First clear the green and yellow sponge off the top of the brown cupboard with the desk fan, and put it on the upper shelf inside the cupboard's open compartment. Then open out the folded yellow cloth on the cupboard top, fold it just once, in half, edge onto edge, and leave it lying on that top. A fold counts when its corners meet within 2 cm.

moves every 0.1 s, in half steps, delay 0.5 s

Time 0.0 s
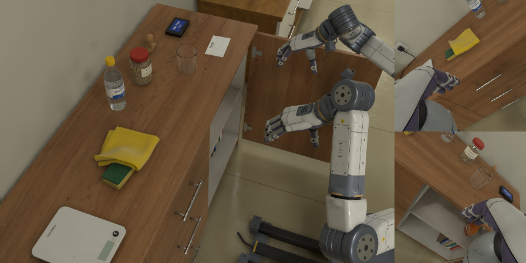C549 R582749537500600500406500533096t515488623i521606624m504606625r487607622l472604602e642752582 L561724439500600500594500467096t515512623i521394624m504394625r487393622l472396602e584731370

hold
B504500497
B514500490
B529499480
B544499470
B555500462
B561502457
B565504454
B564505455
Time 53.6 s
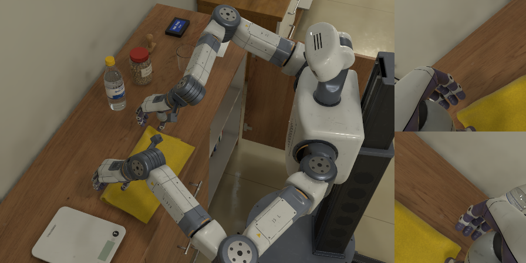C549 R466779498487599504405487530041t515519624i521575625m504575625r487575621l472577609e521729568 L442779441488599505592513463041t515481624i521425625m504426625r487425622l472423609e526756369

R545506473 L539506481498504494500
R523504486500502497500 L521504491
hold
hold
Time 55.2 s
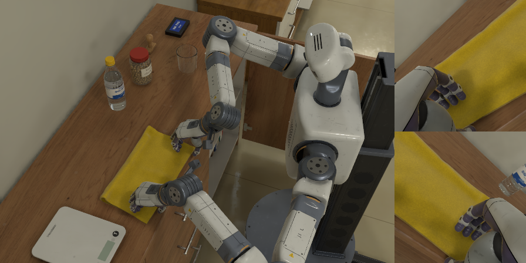C549 R491792483493600502405492532040t515519624i521574625m504574625r487575621l472577609e518732556 L466792431490599505589512456040t515481624i521426625m504426625r487425622l472423609e547760355

R491502502 L496506501
R490502503i500496500r500496500l500495500 L493506504i500505500m500505500r500505500l500505500
R490502503t500504500i500496500m500495500r500496500l500495500 L493506504t500496500i500505500m500505500r500505500l500505500
R488502505t499500500i500496500r500496500l500495500 L493506504t500496500i500505500m500505500r500505500l500505500
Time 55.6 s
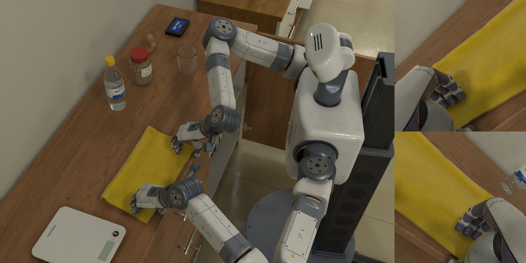C549 R491794483493600502405492532040t515519624i521574625m504574625r487575621l472577609e518732556 L466793431489599505589512456040t515481624i521426625m504426625r487425622l472423609e547760355

R488502505i500496500m500496500r500496500l500495500 L493506504t500496500i500505500m500505500r500505500l500505500
R487502503i500496500m500495500r500496500l500494500 L493506504t500495500i500506500m500505500r500506500l500505500
R488502505i500496500m500496500r500496500l500494500 L493506504t500495500i500505500m500505500r500505500l500506500
R490502503i500496500m500496500r500496500l500494500 Lt500495500i500506500m500505500r500506500l501506500
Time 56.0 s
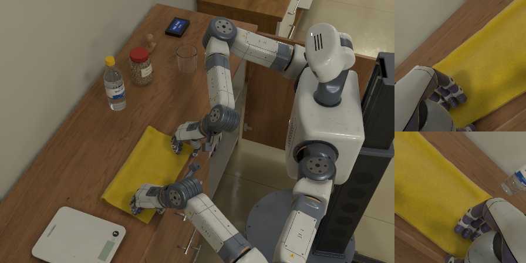C549 R490794483493600502405492531032t515521625i521569625m504568625r487570621l472570609e518733556 L465793431489599505589512456031t515478624i521433625m504432625r487432622l472430609e546760356

Rt500506499i500496500m500496500r500496500l501494500 Lt500494500i500506500m500505500r500506500l501506500
Rt500506499i500496500m500496500r500496500l501494500 Lt500494500i500506500m500505500r500506500l500506500
Ri500496500m500496500r500496500l500494500 Lt500494500i500506500m500505500r500506500l500505500
Ri500496500m500496500r500496500l500494500 Lt500494500i500507500m500505500r500506500l500505500
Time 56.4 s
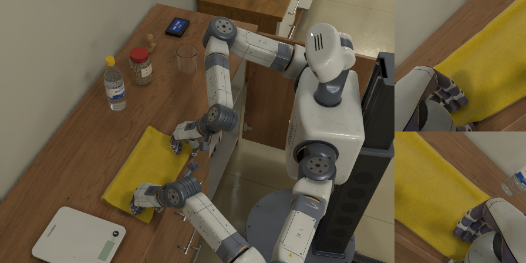C549 R488794484493600502405493532032t515516625i521563625m504562625r487565621l472563609e518733557 L464793432489599505589512456021t515475624i521439626m504438625r487439622l472437609e545760356

Ri500496500m500496500r500496500l500494500 L499502498t500494500i500507499m500506500r500506500l500506500
R494492502i500495500m500496500r500496500l500494500 L497494500t500493500i500508498m500506500r500506500l500506500
R493478504i500495500m500496500r500496500e503496503 L493482501t500495499m500506499e493488504
R487460506i500495500m500495500r500496500e509476508 L488462505t500498499m500507499
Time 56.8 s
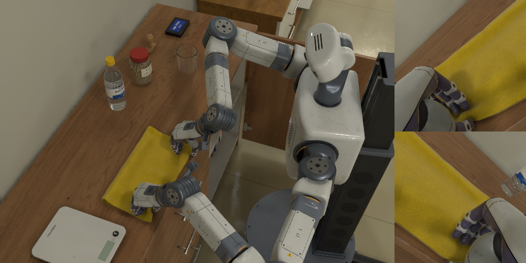C549 R488794484493600502405493532030t515514625i521559625m504558625r487560621l473556609e518733557 L464793432489599505589512456011t515470625i521444626m504443626r487445622l472444609e545760356

R487448506i500495500m500495500r500496500 L488446507t501483495i498509497m500505498
R487446506i500495499m500495500r500495500 L488446507t503470489i498515494m501506496
R488456505t500505500i500497499m500499500r500494500 L488456505t504462482i497520491m501508494
R491474502t501518497i499493497m500497498 L493474504t505463482i499521490m501509494
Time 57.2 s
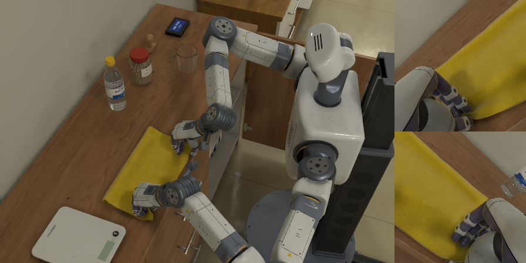C549 R487792484493600502405492532020t515519624i521554625m504554625r487555621l472549610e518732558 L463792432489599505589512456003t515467626i522449626m504448626r487452622l472450610e544760357

Rt500508500i500498500m500498500
Rt500507501i500502501m500502501r500503500l500502500
Rt499502502i501505502l500504500
Rt500505500m500503500
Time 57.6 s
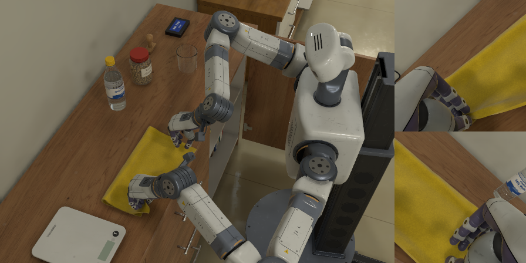C549 R485783485493600502405493532012t515522624i521548625m504548625r487550622l472549610e520728559 L461782433489599505589512456000t514465625i517450625m504450626r487453622l472451609e541757358

Rt500507500
R506508495499502498500t500494500i500516500m500517501r500512500l500516500
R515522487499506496500t500487500i500519501m500516500r500517500l500517500
R520540483498508494500i500518501m500514500
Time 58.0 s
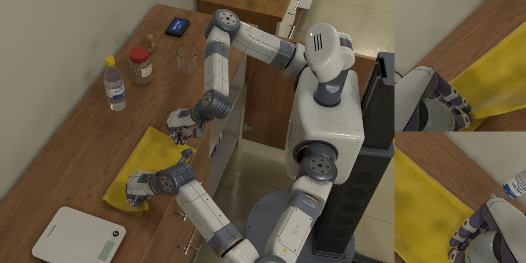C549 R484781485493600502405492532001t515533625i521550625m504550626r487550621l472551609e520727559 L461781433489599505589512456000t516464625i522450626m503453624r487453622l472451609e540757359

R517554486498508494500i500509499m500508499r500511500l501509499
R512554493499504496500m500505500
R506544498500502497500
R502526499
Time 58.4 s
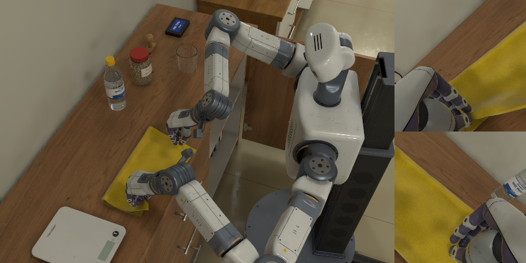C549 R486783485494600502406494533016t515531625i521561626m504562626r487560621l472564610e520728558 L461781433489599505589512456000t516464625i522450626m503453624r487453622l472451609e540757359

R500514500
Re502496499
hold
hold
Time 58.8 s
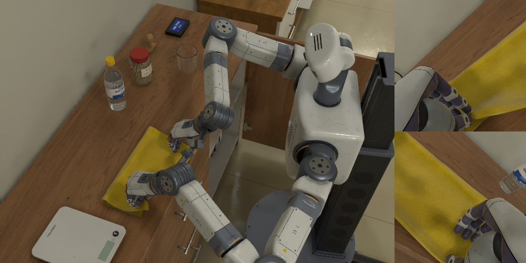C549 R488792483497600501407497536032t515523624i521570625m504570625r487571621l473572609e518733555 L461781433489599505589512456000t516464625i522450626m503453624r487453622l472451609e540757359

R496504501t500505500i500496500m500495500r500495500l500495500
R493504504
R490504503m500495500r500495500l500495500
R490504503t500505500i500496500m500495500r500495500l500495500
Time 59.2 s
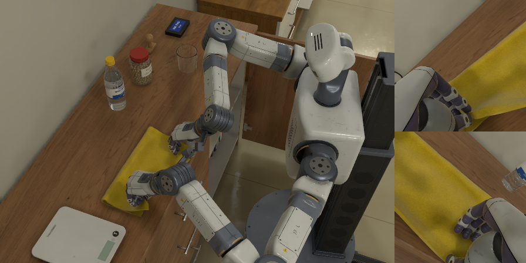C549 R488793483497600501407497537032t515523624i521570625m504570625r487571621l473572609e518733555 L461781433489599505589512456000t516464625i522450626m503453624r487453622l472451609e540757359

R491504505i500497500m500495500r500495500
R491504505t500504500i500497500m500495500r500495500l500496500
Rt500505500i500497501m500495500r500495500l500496500
Rt500505500i500497501m500495500r500495500l500496500
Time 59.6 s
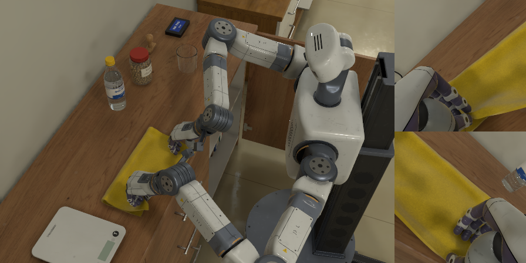C549 R487793483497600501407497537024t515527624i521567625m504565625r487566621l473568609e518733555 L461781433489599505589512456000t516464625i522450626m503453624r487453622l472451609e540757359

Rt500505500i500496500m500495500r500495500l500496500
Rt500505500i500494500m500495500r500495500l500496500
Rt500506500i500494500m500495500r500495500l500496500
Rt500506500i500495500m500494500r500495500l500496500
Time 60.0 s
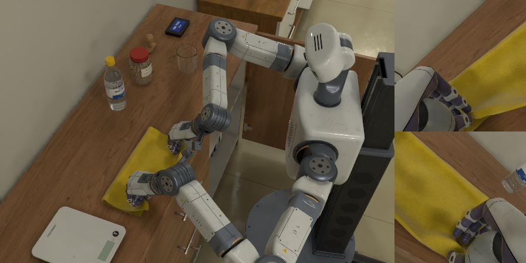C549 R486793483497600501407497537016t515530625i521562625m504560625r487560622l472563609e518733556 L461781433489599505589512456000t516464625i522450626m503453624r487453622l472451609e540757359

Rt500507499i500493499m500494499r500495500l500496500
Rt500508499i500493499m500493499r500494500l500496500
Rt500503499i500494499l500495500
Ri500494499m501498499l500495500
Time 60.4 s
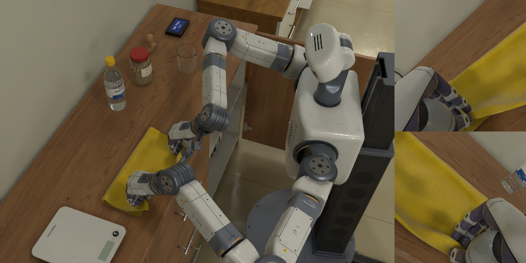C549 R486793483497600501407497537006t515535625i521557626m504554626r487554622l472558609e518733556 L461781433489599505589512456000t516464625i522450626m503453624r487453622l472451609e540757359

Rt500512497i499495498m501496498
Rt502525491i498489495m501493496
Rt504537484i498484492m501489494
Rt504539481i498481491m501488494
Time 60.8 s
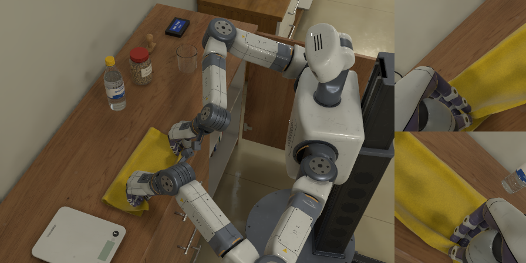C549 R486793483497600501407497537001t515535626i522552626m503551627r487548622l472552609e518733556 L461781433489599505589512456000t516464625i522450626m503453624r487453622l472451609e540757359

hold
R498502501t505538481
R498494501
R496480501500498500500
